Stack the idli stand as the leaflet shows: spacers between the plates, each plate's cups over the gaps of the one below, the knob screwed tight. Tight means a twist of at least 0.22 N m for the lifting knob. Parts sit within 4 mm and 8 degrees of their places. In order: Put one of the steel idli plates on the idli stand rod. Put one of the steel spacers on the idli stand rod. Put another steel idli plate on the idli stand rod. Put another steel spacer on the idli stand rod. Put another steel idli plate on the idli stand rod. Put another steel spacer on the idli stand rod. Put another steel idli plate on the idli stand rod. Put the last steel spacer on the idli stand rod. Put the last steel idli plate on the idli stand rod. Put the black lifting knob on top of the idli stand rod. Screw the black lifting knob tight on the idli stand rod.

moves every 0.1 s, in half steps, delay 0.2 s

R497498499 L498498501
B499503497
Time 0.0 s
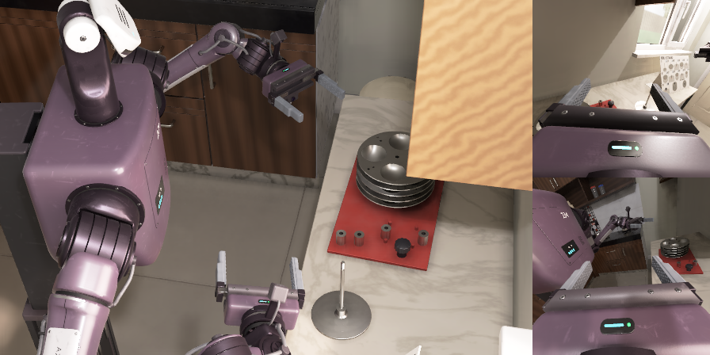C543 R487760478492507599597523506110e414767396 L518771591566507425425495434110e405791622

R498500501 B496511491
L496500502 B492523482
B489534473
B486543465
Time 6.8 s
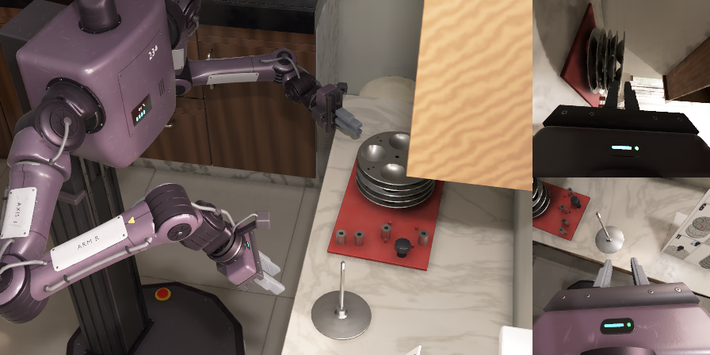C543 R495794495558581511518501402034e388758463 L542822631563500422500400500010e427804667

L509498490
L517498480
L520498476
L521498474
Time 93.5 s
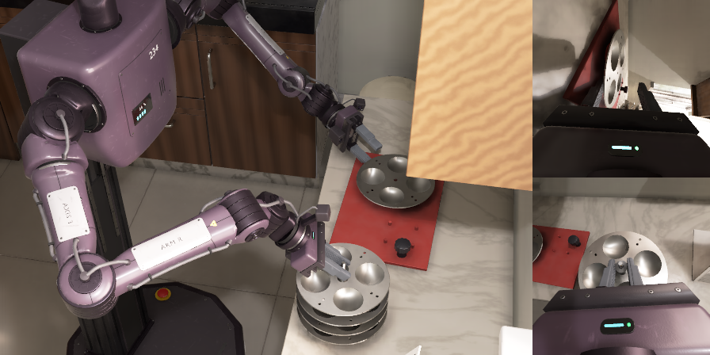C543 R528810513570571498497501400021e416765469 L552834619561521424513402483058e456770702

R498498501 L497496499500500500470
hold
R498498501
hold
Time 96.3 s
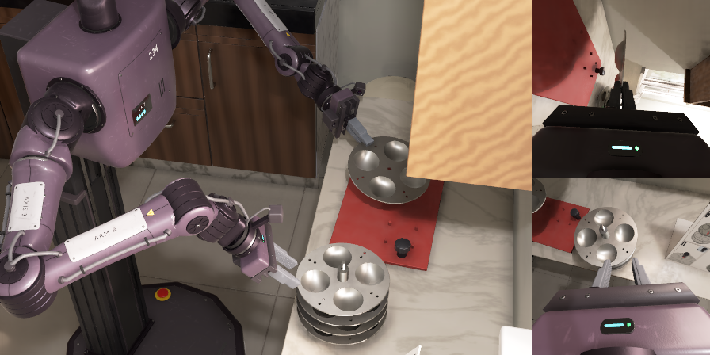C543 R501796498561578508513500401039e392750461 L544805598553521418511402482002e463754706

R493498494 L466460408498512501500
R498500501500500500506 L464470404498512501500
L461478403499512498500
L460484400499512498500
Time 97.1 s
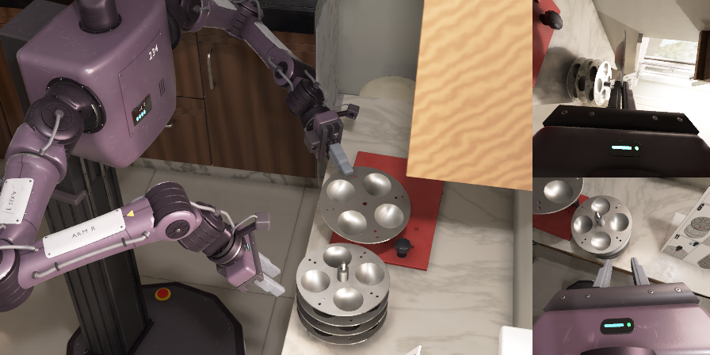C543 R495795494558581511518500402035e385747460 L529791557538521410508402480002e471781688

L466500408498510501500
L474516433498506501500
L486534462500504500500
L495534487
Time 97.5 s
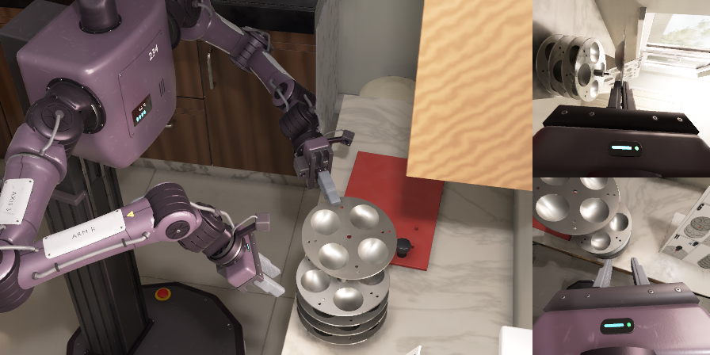C543 R495795493558581511518500402035e385747460 L522790535531521407506402480002e477792671

L498526501498500501500
L500514504
L499502503
hold
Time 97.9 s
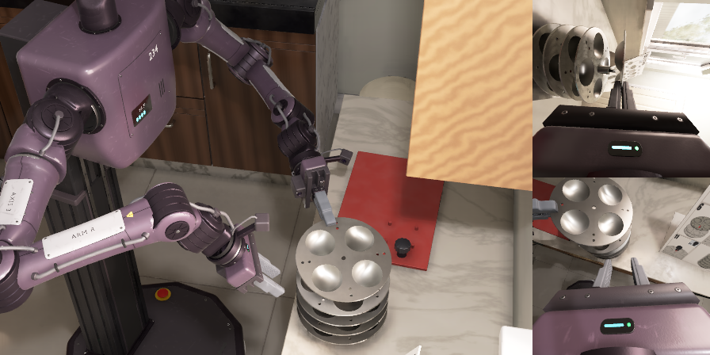C543 R495795493558580511518500402035e385747460 L520797530529521407506402479002e476795666

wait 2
R499498503
R500498504
L500496504
hold
R499498503
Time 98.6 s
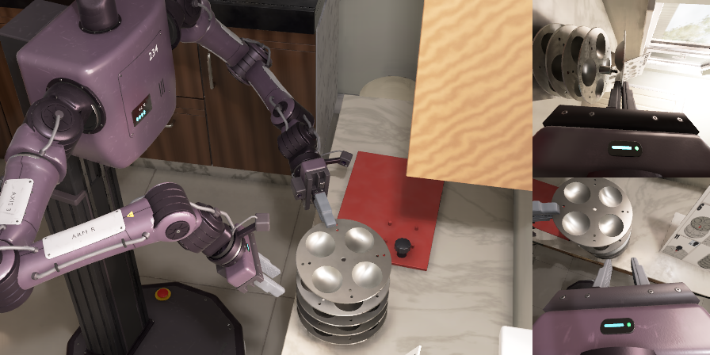C543 R495795494558580511518500402035e386747460 L520798530529521407506402480002e476795666

L499498503
hold
L499500503
L497504503
L497506503
hold
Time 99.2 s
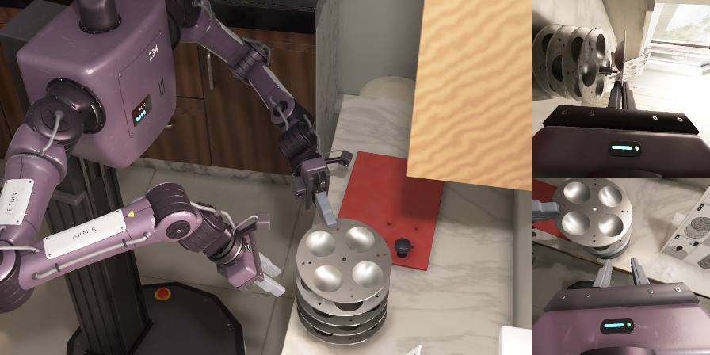C543 R495795494558580511518500402035e386747460 L521798530529521407506402480002e476795666

hold
hold
L497500503
L496502502
L496504502
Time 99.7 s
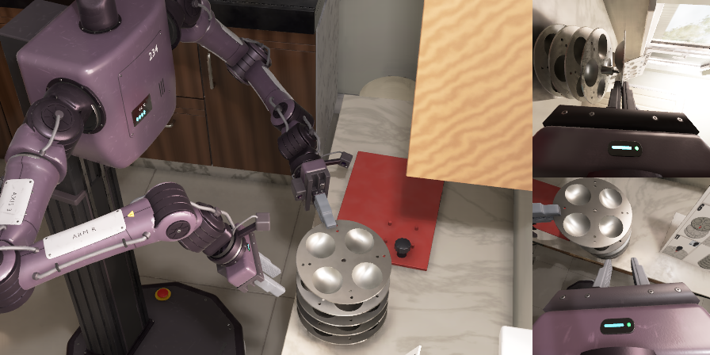C543 R495795494558580511518500402035e386747460 L520799530529521407506402480002e475795666

L498506501
L499506503
L499506503
L499504503
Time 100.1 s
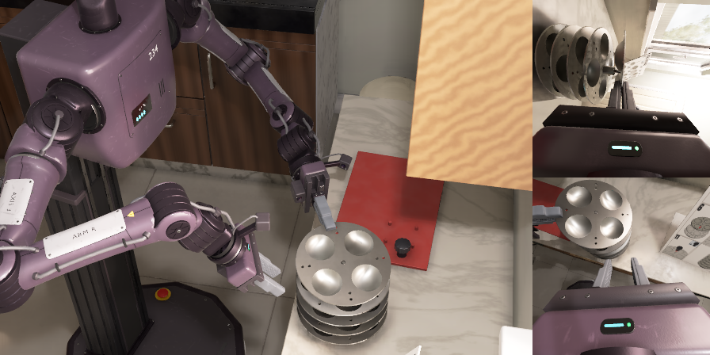C543 R495795494558580511518500402035e386747460 L520800530529521407506402480002e475795666

hold
hold
hold
L497502503493500499500
L497508503488500497500
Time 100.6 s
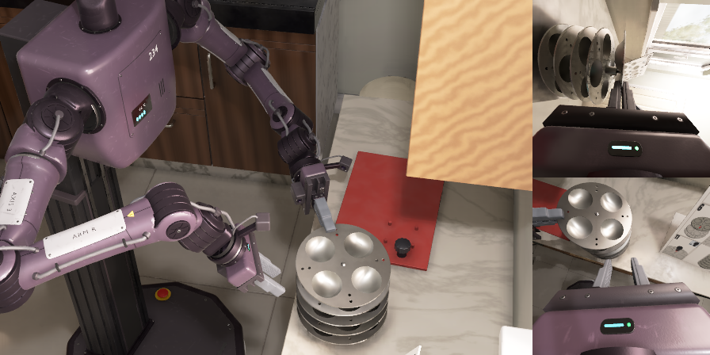C543 R495795494558580511518500402035e386747460 L520802530529521407506402480002e474795666

L497514503487502495500
L499514503487502495516
L499514503486502497500
L498512505488502497520
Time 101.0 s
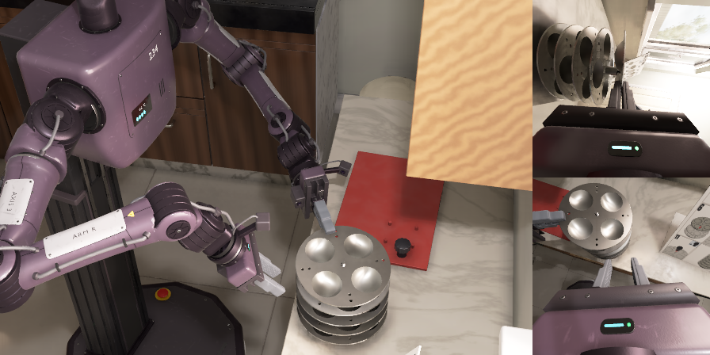C543 R495795494558580511518500402035e386747460 L520804530529514405504401486002e472797667

L497506503492500497500
hold
hold
hold
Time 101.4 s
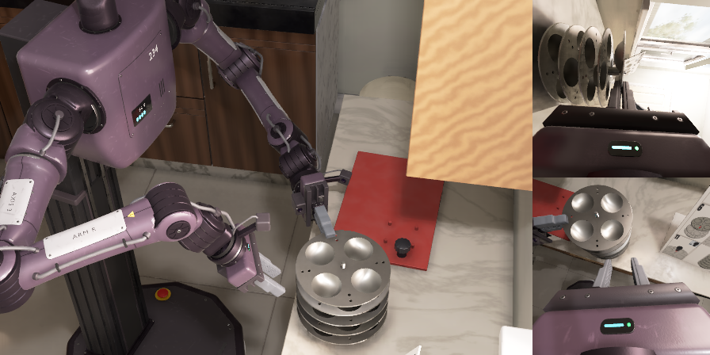C543 R495795494558581511518500402035e386747460 L520806530529506404501400495009e469798666

hold
hold
L494498522
L488496544500500500505
L488496568501494502500
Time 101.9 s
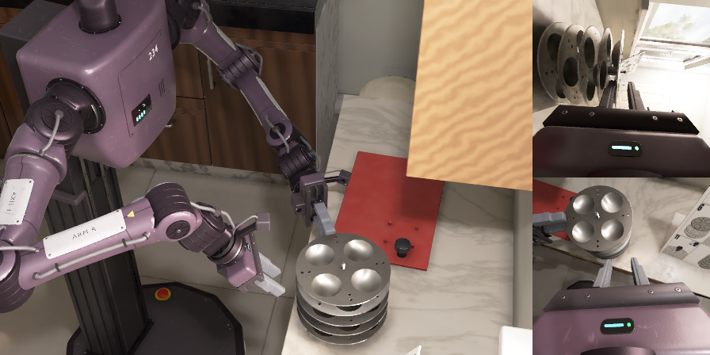C543 R495795494558580511518500402035e386747460 L520806531529505404501400495022e469798666

R500498506 L493500587503486503509
R512498519500502500500 L507504599505478502500
R527498534500504500505 L519508603506472504506
R548500551499508498500 L524510603507468506500
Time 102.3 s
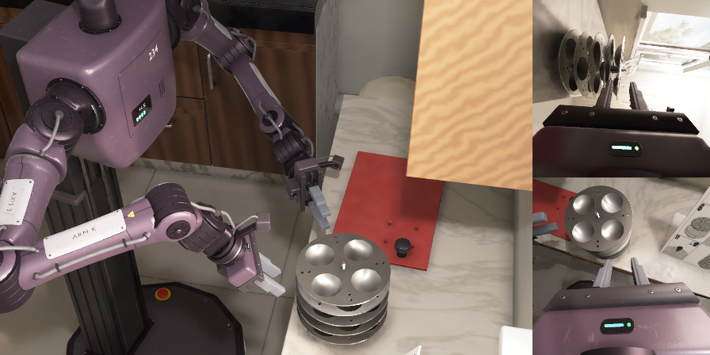C543 R495795494558580511518500402035e386747460 L518806544534507406503400493031e464793679

R562500565499510498504 L522508604507468506507
R567500572499510498500 L523506605507468506500
R569498571499510498506 L524504607507466506506
R567498572499510498500e605508534 L520504609506466504500
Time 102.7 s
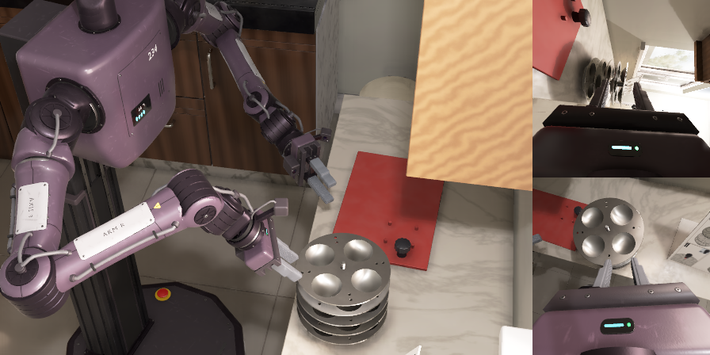C543 R505795504559580508513501401035e402753462 L522808567553514416509401489044e457783693

R565500572501512497503e600486536 L519504607506466504507
R565500572501512497500e597484544 L518506603507466506500
R566500570499510498500 L516506600507468506500
R567502572499510498500 L513504581506474504500
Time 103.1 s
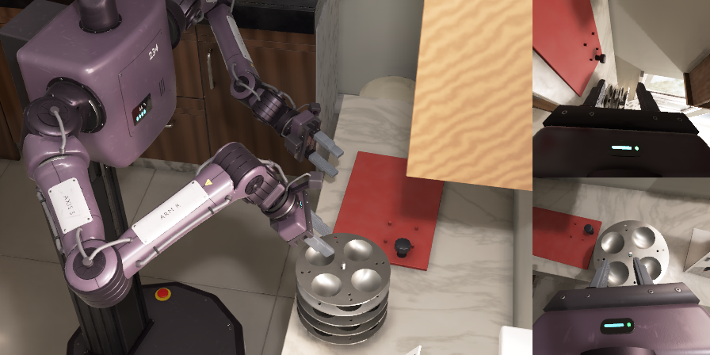C543 R521795520561579503505501400043e425755469 L527809590571521432516402487057e453769703

R567508572501510497503 L509502557505482502500
R569516566501510497500 L504498531502490499500
R571526561499508498500 L500498511500496500506
R569540551499506498500 L498498501500498500500
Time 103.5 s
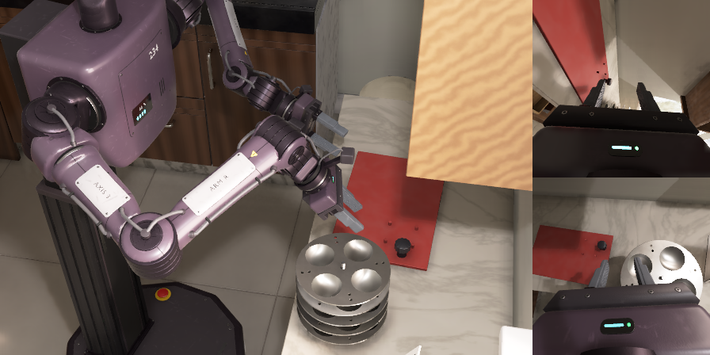C543 R536796536561579499497501400046e445754482 L530811607581526447522403486057e453758708

R568550543
R565560536501502497500
R558568530501502497500 L497498499500500500497
R538576519
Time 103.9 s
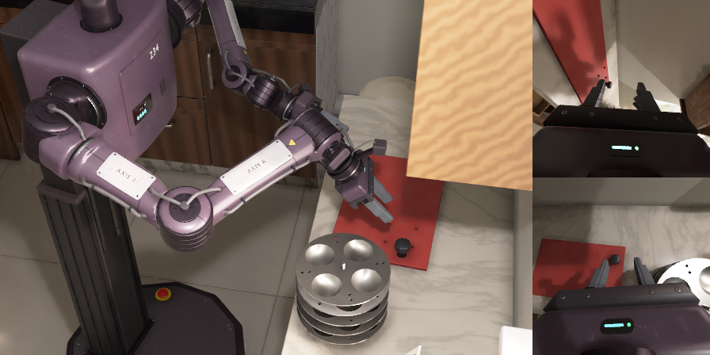C543 R553805548562579495492500400046e456755498 L531810609582526449522403486063e453758708

R518578507
R506562498 L495498498502500499507
R498542494502500499500
R496520495
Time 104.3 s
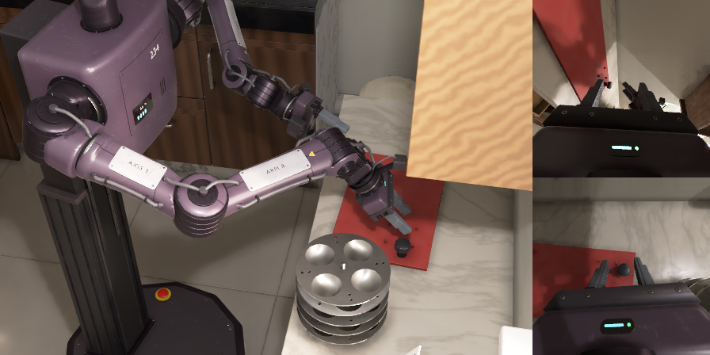C543 R563821553562578494491500400046e460759508 L531811609582526449522404486063e453758708

hold
R497500499 L498498501
hold
hold
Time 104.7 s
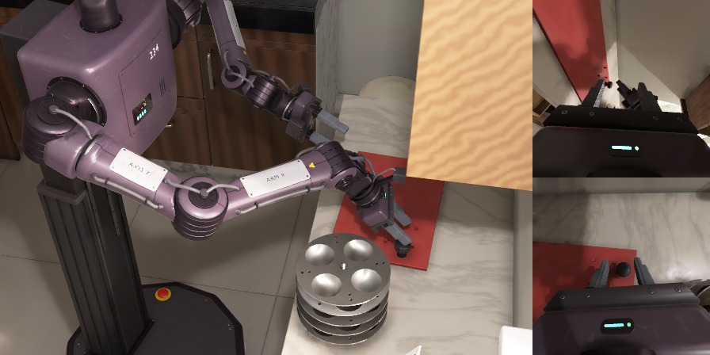C543 R563827553562578495491500400046e460761509 L530810608582526449522404486060e453758708

hold
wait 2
R495498498 L497498497
R494498496
hold
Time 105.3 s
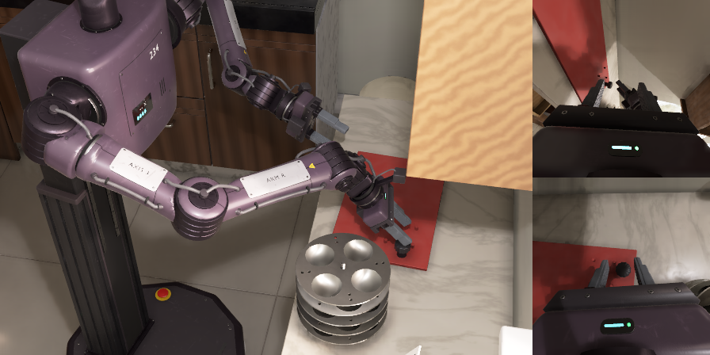C543 R563827553562578495491501400046e459761509 L530810609582526449522404486060e453758708

L496500500
hold
R497500499
R497512499
